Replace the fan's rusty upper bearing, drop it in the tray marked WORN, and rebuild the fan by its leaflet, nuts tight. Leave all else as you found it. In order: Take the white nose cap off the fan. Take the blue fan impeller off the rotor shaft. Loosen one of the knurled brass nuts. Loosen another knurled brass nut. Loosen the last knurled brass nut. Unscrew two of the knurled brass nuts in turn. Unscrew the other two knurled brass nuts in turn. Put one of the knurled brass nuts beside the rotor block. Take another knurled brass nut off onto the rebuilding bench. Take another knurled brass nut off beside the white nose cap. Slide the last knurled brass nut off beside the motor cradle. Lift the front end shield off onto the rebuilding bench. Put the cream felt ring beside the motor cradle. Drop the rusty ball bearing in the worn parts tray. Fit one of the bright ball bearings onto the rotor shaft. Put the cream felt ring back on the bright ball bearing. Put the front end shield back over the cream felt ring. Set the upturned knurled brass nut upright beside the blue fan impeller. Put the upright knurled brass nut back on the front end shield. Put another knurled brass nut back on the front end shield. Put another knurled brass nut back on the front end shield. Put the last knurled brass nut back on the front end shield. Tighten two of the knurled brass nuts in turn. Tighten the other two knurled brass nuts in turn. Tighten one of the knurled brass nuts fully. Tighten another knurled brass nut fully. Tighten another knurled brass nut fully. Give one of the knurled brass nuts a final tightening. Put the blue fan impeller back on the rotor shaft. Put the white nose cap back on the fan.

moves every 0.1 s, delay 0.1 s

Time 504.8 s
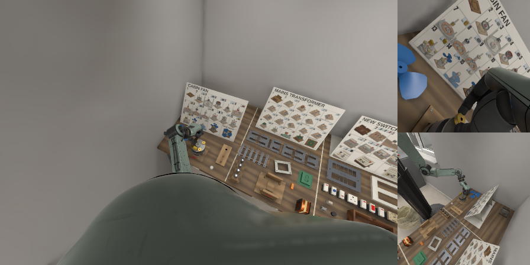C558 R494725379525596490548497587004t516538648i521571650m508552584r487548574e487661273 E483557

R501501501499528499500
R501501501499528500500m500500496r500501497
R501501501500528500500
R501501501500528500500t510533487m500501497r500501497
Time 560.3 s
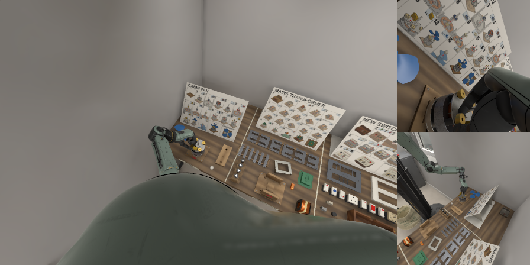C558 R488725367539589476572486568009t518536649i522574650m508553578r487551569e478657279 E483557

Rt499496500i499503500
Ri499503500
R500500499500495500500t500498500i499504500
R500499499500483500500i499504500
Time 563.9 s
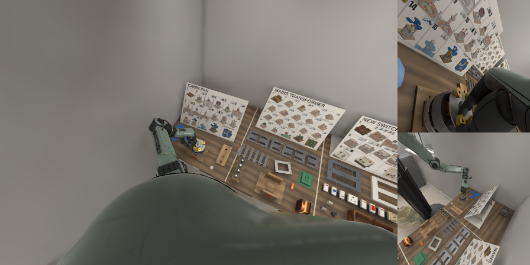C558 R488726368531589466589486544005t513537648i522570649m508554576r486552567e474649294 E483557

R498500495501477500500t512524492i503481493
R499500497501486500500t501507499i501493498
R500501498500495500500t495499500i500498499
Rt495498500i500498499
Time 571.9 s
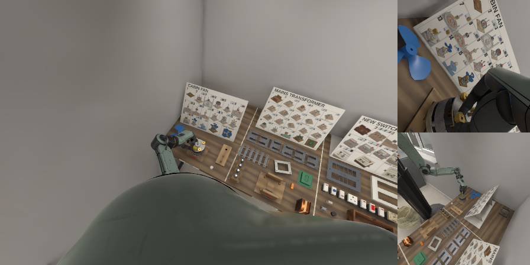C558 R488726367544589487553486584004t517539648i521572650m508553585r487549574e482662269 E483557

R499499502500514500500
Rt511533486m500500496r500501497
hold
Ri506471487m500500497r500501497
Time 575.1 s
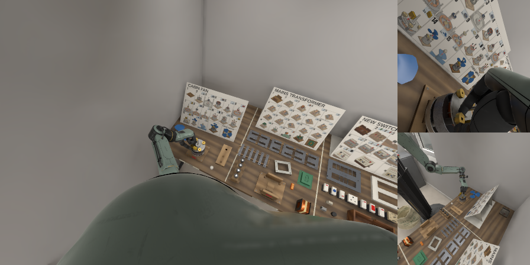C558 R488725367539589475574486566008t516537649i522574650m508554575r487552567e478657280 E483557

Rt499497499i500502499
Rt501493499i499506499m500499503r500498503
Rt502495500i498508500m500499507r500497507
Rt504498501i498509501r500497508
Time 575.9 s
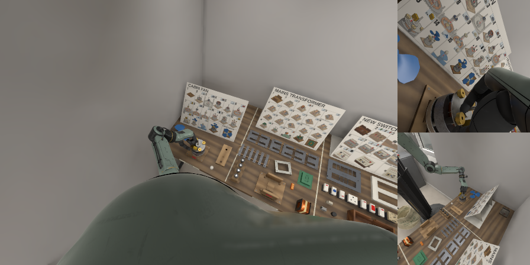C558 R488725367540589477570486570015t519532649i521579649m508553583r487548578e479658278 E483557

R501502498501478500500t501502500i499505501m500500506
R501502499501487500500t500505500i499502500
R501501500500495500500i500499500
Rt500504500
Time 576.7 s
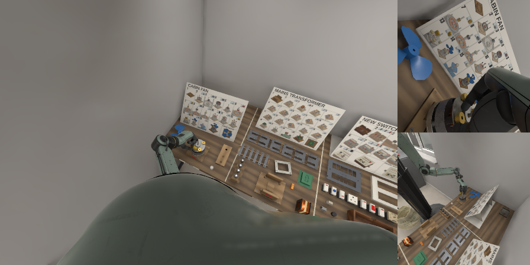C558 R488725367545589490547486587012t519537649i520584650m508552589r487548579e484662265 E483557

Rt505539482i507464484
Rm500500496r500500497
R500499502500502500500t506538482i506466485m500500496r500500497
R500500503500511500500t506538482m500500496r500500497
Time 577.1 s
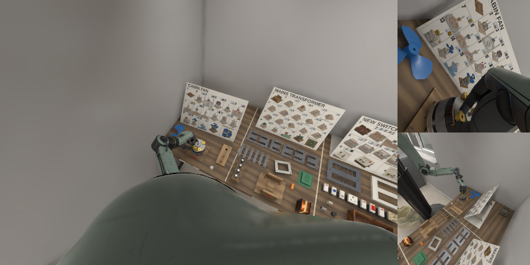C558 R488726366545589490547486587003t519541647i521575648m508553585r487548575e484663265 E483557

R499500505501521500500m500500496r500501497
R499500506500525500500m500500496r500501497
R499500505500524500500
R499500504500516500500t511539481i504469485m500500497r500501497
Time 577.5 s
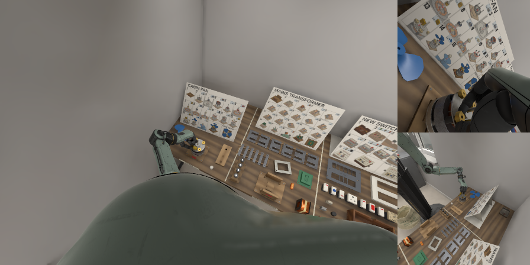C558 R488726367541589479568486572003t515541647i523573648m508553580r487549572e479658277 E483557

hold
Rt515540481i504470486m500501498r500501498
Rr500501498
R499499502499501501500
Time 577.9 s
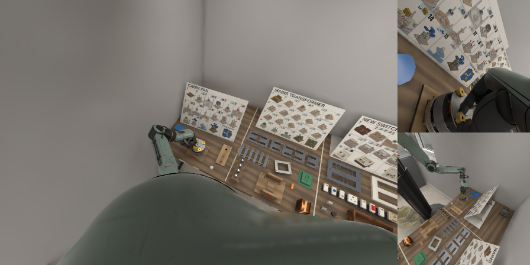C558 R488726367538589474577485562002t513541647i522573648m508553577r487550569e477655283 E483557

R499499502499507501500
R499499502500512500500t516540480r500501500
R499499502500509500500
hold
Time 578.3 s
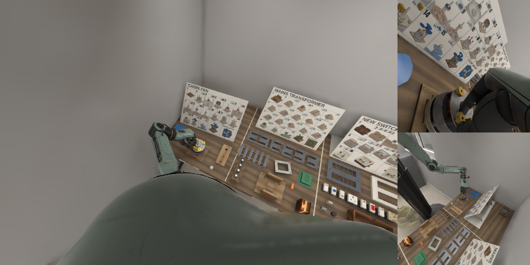C558 R488726367535589470582486555003t513541647i522572648m508554576r487551567e475653287 E483557

hold
R499499502500508501500t518540481i505471487
R500499502500514500500t519541480
R500499502499510500500
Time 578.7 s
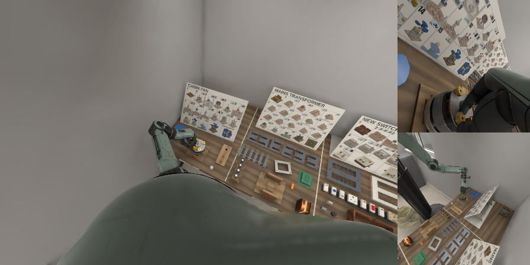C558 R488726368533589469586486549003t513541647i522572648m508554576r487552567e474651291 E483557

hold
hold
R499500499500490501500
R499500498500479500500t519542479
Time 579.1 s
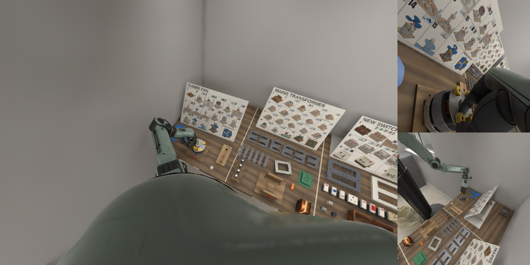C558 R488726367530589465589486542003t514541648i523573648m508554576r487552567e473648295 E483557

R499499498501477500500t514532487i503477491
R500500499501486500500t503512497i501492498
R500500500500495500500t496500500i500499500
R500501501500499500500t496499499i500499499
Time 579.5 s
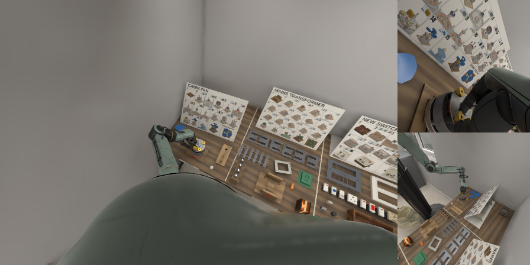C558 R488725367538589475575486565005t518540648i522574649m508554576r487552567e478656282 E483557

Ri500500499
Rt499500499
R500499499t500499500i500502500
Rt500498500i500502500
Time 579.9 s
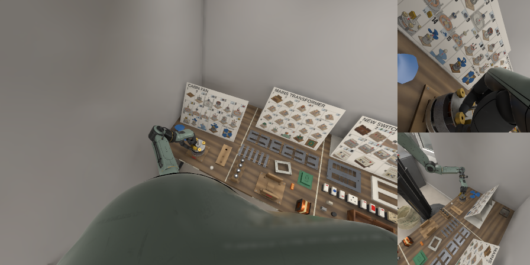C558 R488726367538589475574486566008t514538648i522575648m508554576r487552567e478657280 E483557

R500497500
R500485500t500499500
R500470500t501499500i499502500m500499503r500499502
R501454499t503497501i499503501m500499507r500497507
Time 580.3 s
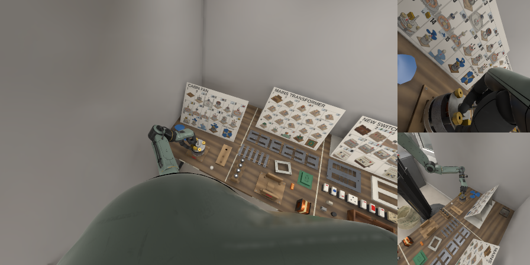C558 R488723367538589475574486566010t514536648i522577648m508554576r487552567e478657279 E483557

R504447498500499500500t504497501m500498509r500497508
R508458496502496503500t504497501i499502502m500499508r500498508
R512472493504492507500m499500506r500499506
R514484491506488510500i499499500m499500503
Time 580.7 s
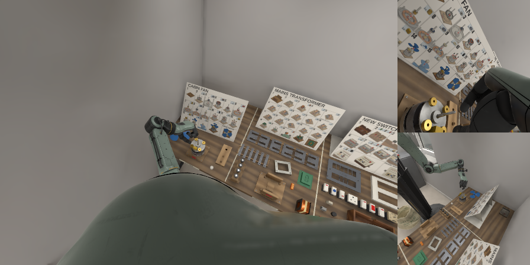C558 R489703366537591479572487568014t518533648i521580649m508551585r487549575e481659275 E483557

R513493492508484514500t501500500i500498500m500501502
R512501492510481516500m500501502r500500501
R512504493511480517500
R512507493511481517500
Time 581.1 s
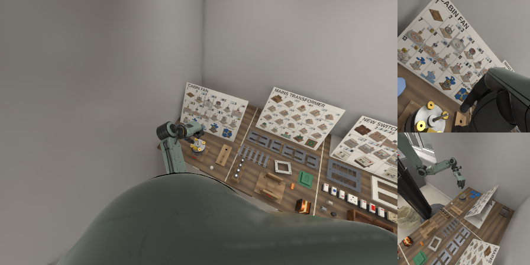C558 R494699364521598496557491582014t519533649i521580650m508552589r487548579e490665257 E483557

R511511493510483515500
R511516494509486512500
R510522495506492508500
R508529495
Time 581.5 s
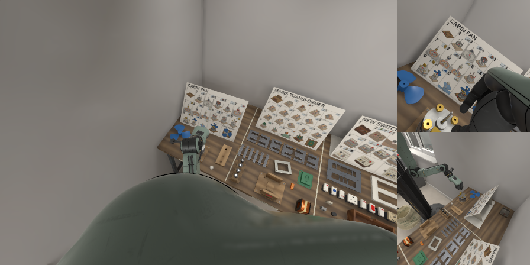C558 R498704362497599513536489593014t520533649i521579650m508553590r487548580e494666240 E483557

R505532497
R503531499
R501525499
R500517499
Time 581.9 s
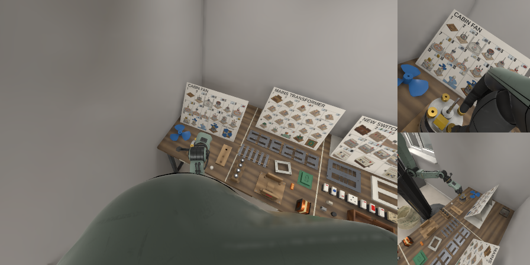C558 R500716360494599515534488593014t520533649i521579650m508553590r487548580e494666236 E483557

R500509500
hold
hold
hold
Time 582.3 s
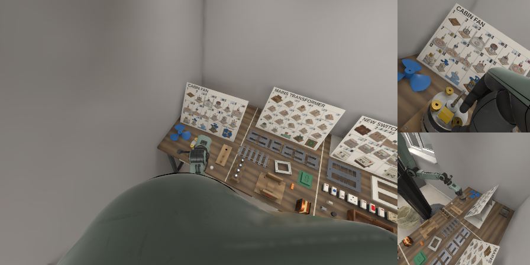C558 R500721360494599515534488593014t520533649i521579650m508553590r487548580e494666236 E483557

R500507499500501500500
R500514499500502500500t500501500i500498500
R500511500t500505500i500495500
Ri500495500
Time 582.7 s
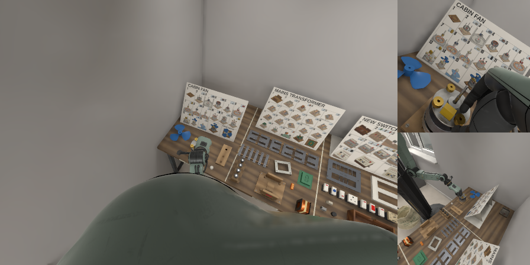C558 R500725360494599515536488593013t520533649i521578650m508553590r487548580e494666236 E483557

Rt500504500i500494500
Rt500499500i501494500
Rt500505499i501494499
Rt502518494i503483493m500500497r500501497
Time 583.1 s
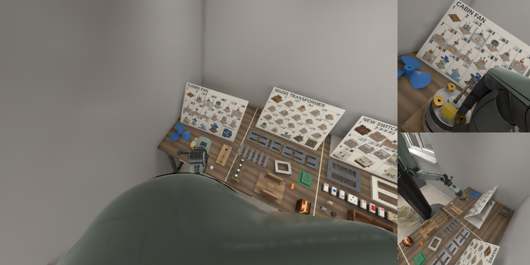C558 R500725360494599515536488593008t520536649i521573651m508553590r487548580e494666236 E483557

Rt503531489i505472487m500499496r500500496
R499500499500502500500t504534486i506469485
R499500500500509500500i506469486m500500496r500500497
R499500500500516499500t504532487m500500496r500500497
R499500500500520499500m500500496r500500497
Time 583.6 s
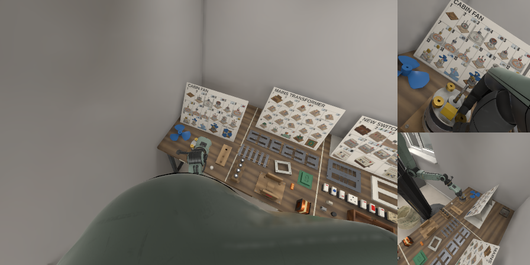C558 R500725360495599515542488590004t519539648i521572650m508552585r487548576e494666237 E483557

R499500500500523500500m500500496r500501497
R499499500500525500500m500500496r500501497
R499500500500527500500
R499500501500528500500t508531488m500500497r500501497
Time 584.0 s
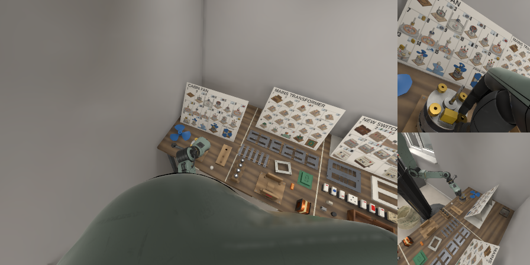C558 R500725360501599516569488571004t516539648i521572650m508552580r487549572e494666241 E483557

R499499501500528499500
R499499501499525499500t510531487m500501497r500501498
R500499501499515500500r500501498
Rt515532487m500501498
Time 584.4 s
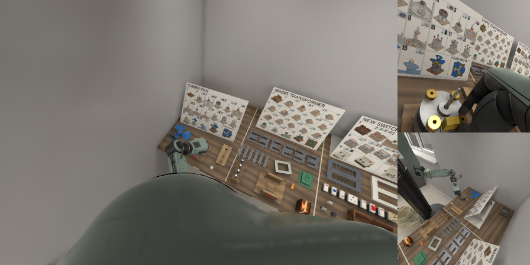C558 R500725360508599514592487538004t512539647i521572650m508553577r487550569e491665254 E483557

R500499499500501500500
hold
R500499499500502500500
R500499499500508500500t517533487r500501500
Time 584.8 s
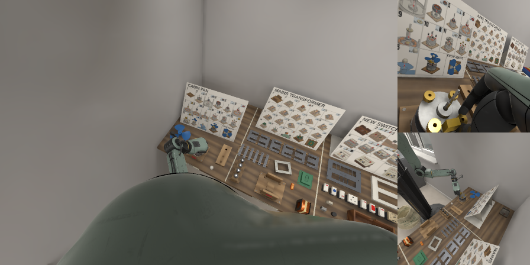C558 R500725361508599513593488534005t512539647i521571650m508554575r487551567e490665256 E483557

R499499499501512500500
R499499500501509500500t519533487i506471487
hold
R499499501
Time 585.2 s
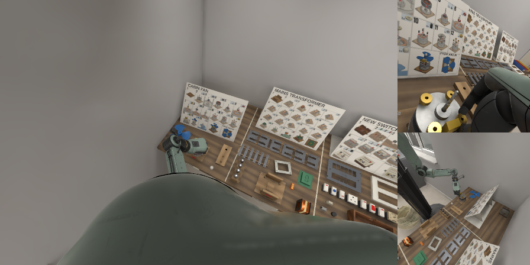C558 R500725360509599512597488523005t511539647i521571650m508554575r487552567e489664259 E483557

hold
hold
R500500503501484500500t518535485i506469486
R500499502501470500500t514528490i504476490
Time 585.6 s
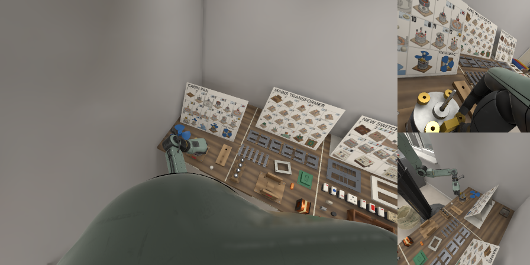C558 R500725360509599512597488522004t514539648i521571649m508554575r487552567e489664260 E483557

R500499501502478500500t503510498i501491498
Rt495500500i500500499
Rt494499500i500500499
Rt496500499i500500499
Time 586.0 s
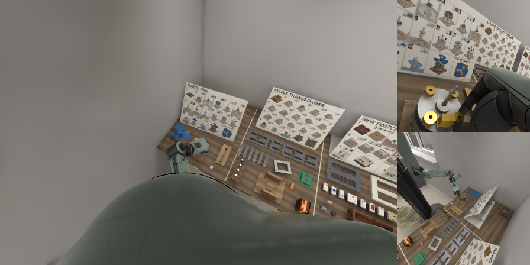C558 R500725360506599515586488549007t518538648i521573650m508554575r487552567e492666250 E483557

Rt499500499
Rt500498499i500502500
Rt502495500i499505500m500499503r500498503
Rt504496500i499506500m500499505r500497507
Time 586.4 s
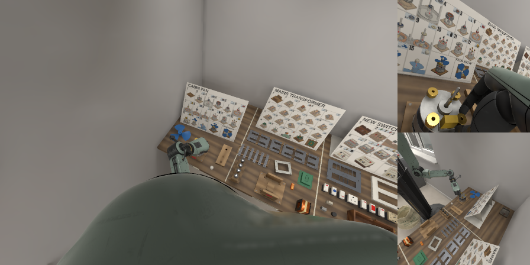C558 R500725360506599515586488549009t514536648i521575650m508554575r487552567e492666249 E483557

Rt504498501i499504500m500499510r500497508
R500500500500498500500t504500501i500501501m500499508r500498508
R500499499500490500500m500500503r500499506
R501498499500481500500i500499500m500500503r500500504
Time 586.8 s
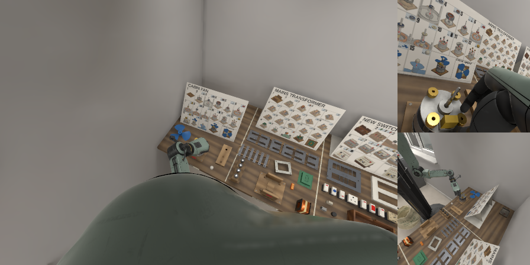C558 R500725360505599515586488550015t517532648i520580650m508552584r487549576e492666249 E483557

R502498499500477500500t502501500m500500503
R501500500500476500500
R500502500500476500500m500500503
R501502500501478500500t500502500i500499500m500501502
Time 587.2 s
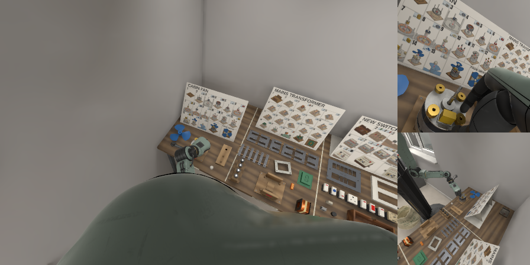C558 R500725360500599515565488575014t520533649i520580650m508552587r487548579e494666241 E483557

R501501501501487501500t499505500i500496500
hold
R500499500t500504500i501496500
Rt500499500i500495500
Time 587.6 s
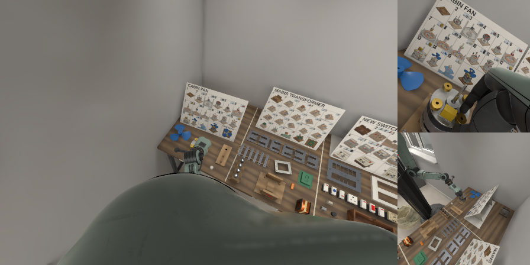C558 R500725360497599515549488587010t519536649i521577650m508552589r487549579e494666237 E483557

hold
R500500500500501500500t500502500i500499500
R499501500500510500500t501516496i502487496m500500498r500500498
R498501500500519500500t503529490i504475490m500499496r500500496
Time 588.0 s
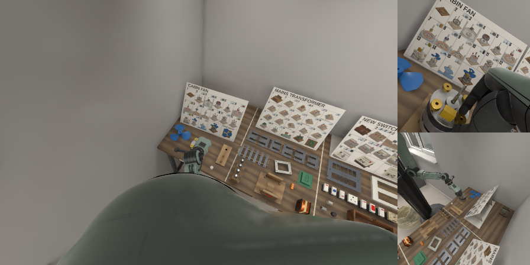C558 R500725360497599516549488586009t519535649i521574650m508553589r487549579e494666237 E483557

R499500500500523499500t504534486i506469485
R499500501500524499500t506536485i507466483m500500496r500500496
R499499501500524500500t507535485m500500496r500500497
R499499501499522500500t508535485m500500496r500500497
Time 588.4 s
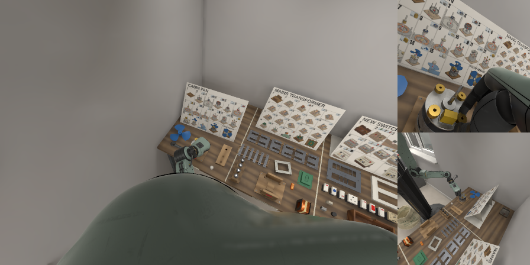C558 R500725360502599516574487566004t516539648i521573649m508552585r487549575e494666243 E483557

R500499501499513500500t510535485i506467484m500500496r500501497
R500499500
Rt513535486i506468485m500500496r500501497
hold
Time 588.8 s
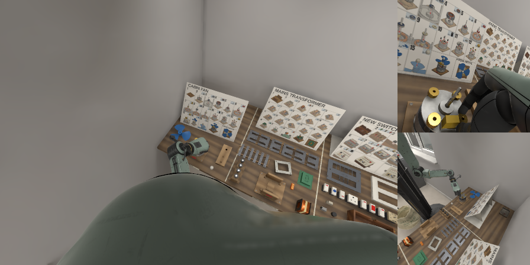C558 R500725360505599515586488549003t513540648i523572649m508552580r487549571e492666249 E483557

Rt513534485m500501497r500501497
hold
R500499500500504499500t514539482i507464482m500501498r500501498
R500499500500510499500t515540481i508463481m500501499r500501499
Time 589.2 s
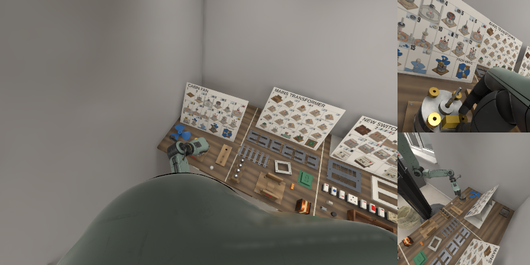C558 R500725360505599515586488549004t514540648i521572649m509553577r487550568e492666249 E483557

R500499500501511500500
Rt516540481
R500499500500502500500
hold
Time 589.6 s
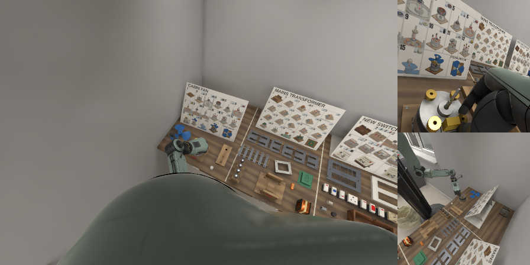C558 R500725360507599514591488539004t512540647i522572649m509554576r487551567e491665253 E483557

Rt519540481
hold
hold
R501499499
Rt520541481i507464482
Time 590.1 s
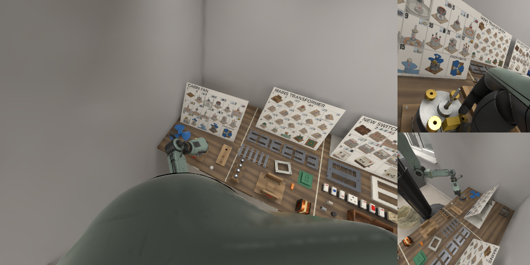C558 R500725360507599514591488539004t512540647i522572649m509554576r487551567e491665253 E483557

hold
hold
R500498500500508500500t520541480
R500498500501513500500
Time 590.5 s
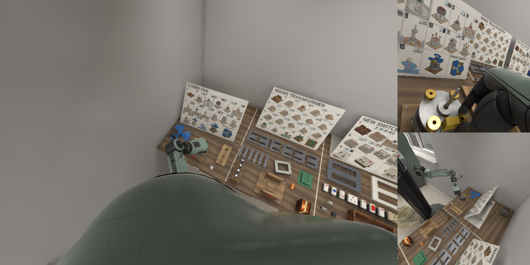C558 R500725360507599514591488539004t513540648i522572649m509554576r487551567e491665253 E483557

R500498501501510499500
Rt523541480
hold
hold
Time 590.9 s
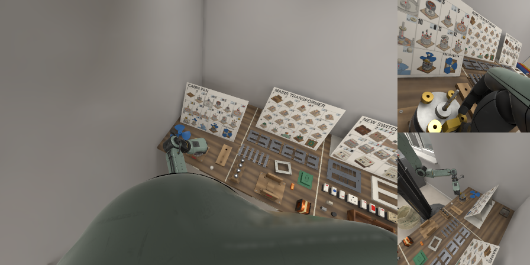C558 R500725360509599513595488528004t512540647i522572649m509554576r487551567e490664257 E483557

Rt524542479
R500498500501499500500
R501499500501485500500
R501499499501473500500t517532487i504473488
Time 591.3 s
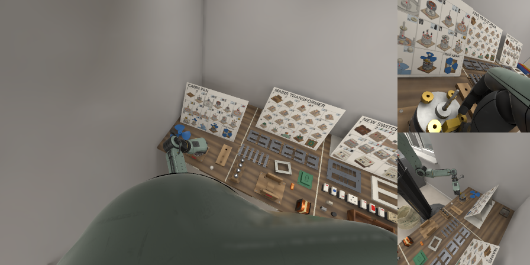C558 R500725360509599513595488529004t512540647i522572649m509554576r487551567e490665257 E483557

R501498499501480500500t505512497i501490497
R501498500502493501500t495500499i500499500
Rt493500499i500500499
R500500499t495500499i500500499
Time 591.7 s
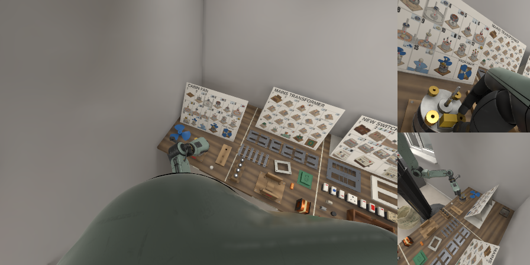C558 R500725360504599515583488554007t517538648i522573650m509554576r487551567e492666248 E483557

Ri500500499
Rt499499499i500502500
Rt502494500i499505500m500499504r500499503
Rt505495501i499507501m500499507r500497507
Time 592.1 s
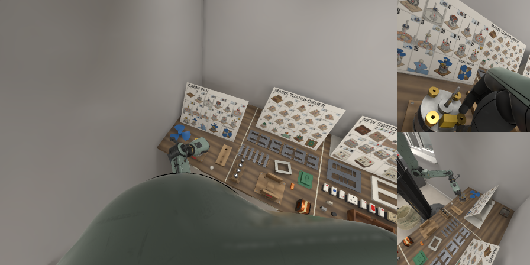C558 R500725360504599516584488554009t512537647i522575649m509554576r487551567e493666247 E483557

Rt506497501m500500507r500497509
R500500500500498499500t505500501i499501501m499500507r500498508
R501499500500487500500i499498500m499500506r500500505
R501498500500477500500m500499505r500500503
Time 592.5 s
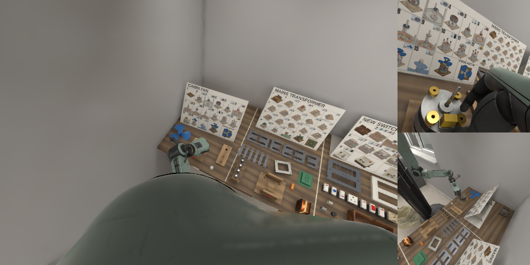C558 R500725360505599516583487555016t518532648i521582650m508553584r487548576e493666247 E483557

R501499500500474500500m500500504
R501501500500474500500t501500500r500500501
R501501500500481500500t501504500i501496500
R500500500501492500500t501505500i501494500
